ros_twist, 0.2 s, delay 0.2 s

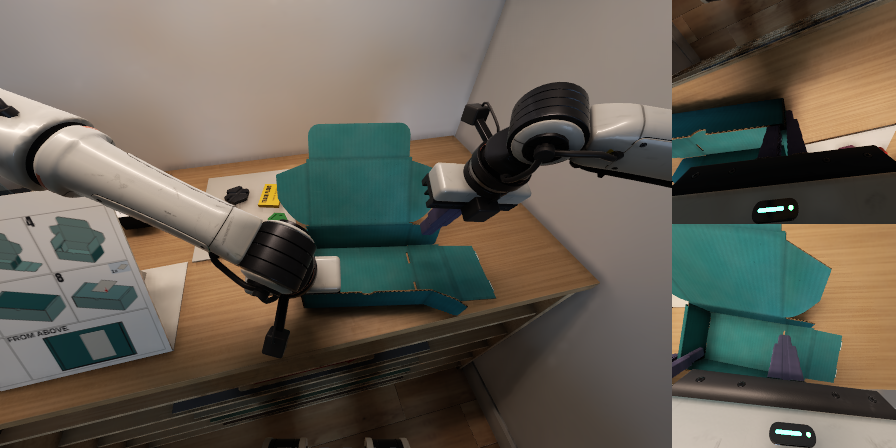R 469 -175 122, 30 13 -95, 7 -99 -12, 0. L 385 61 33, 34 1 -94, -4 100 0, 9. Base. Head 0 49. Camera 148 0 495, 66 0 -75, 0 -100 0

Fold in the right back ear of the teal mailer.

right_twist: {linear: {x: 0.004, y: -0.015, z: -0.002}, angular: {x: 0.00, y: -0.03, z: -0.01}}
right_gripper: {position: 0.000}
left_twist: {linear: {x: 0.000, y: 0.000, z: 0.000}, angular: {x: 0.00, y: 0.00, z: 0.00}}
left_gripper: {position: 0.000}
cmd_vel: {linear: {x: 0.000, y: 0.000}, angular: {z: 0.00}}
head: {pan: 0.00, tilt: 0.00}
